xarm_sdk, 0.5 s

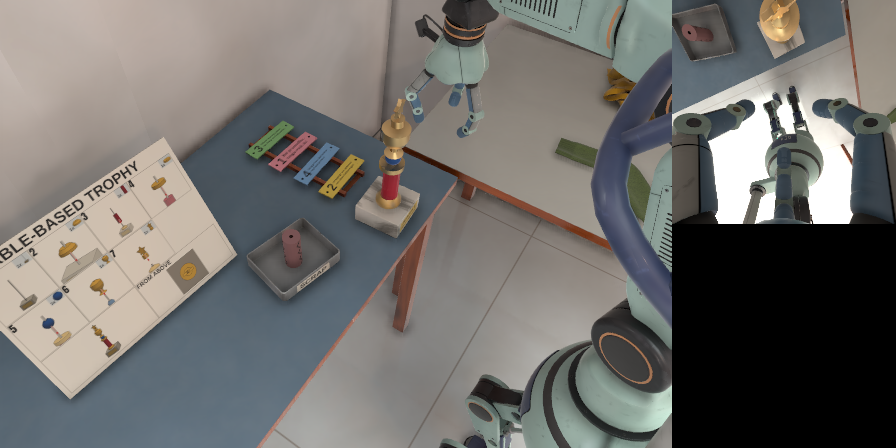R 386 -139 380, 0 0 -100, -79 -62 0, 70, tips 0 -43 147, 37 21 146, -37 21 146. Base. Camera 131 526 976, 36 -49 -79, -81 -59 0
arm.set_servo_cartesian([386.0, -139.4, 380.4, -180.0, -0.2, -51.9])
arm.set_gripper_position(417)
arm.move_thumb(0.0, -43.1, 146.5)
arm.move_index(37.4, 20.7, 146.2)
arm.move_middle(-36.9, 21.5, 146.4)
base.move(0.0, 0.0, 0.0)

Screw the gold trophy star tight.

arm.set_servo_cartesian([384.8, -139.1, 380.6, -180.2, 0.1, -51.9])
arm.set_gripper_position(421)
arm.move_thumb(0.0, -43.2, 146.5)
arm.move_index(38.3, 21.4, 146.3)
arm.move_middle(-38.0, 22.3, 146.4)
base.move(0.1, 0.0, 0.0)
